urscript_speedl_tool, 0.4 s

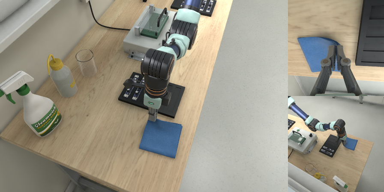R 25 649 385, -4 99 -10, 37 11 92, 2. Base. Camera 703, -1 81 59, 100 1 0

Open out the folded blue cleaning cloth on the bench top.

speedl(in_tool([0.001, -0.022, -0.038, 0.00, 0.00, 0.00]), a=5)
rq_move(255)
set_base([0.000, 0.000, 0.000])
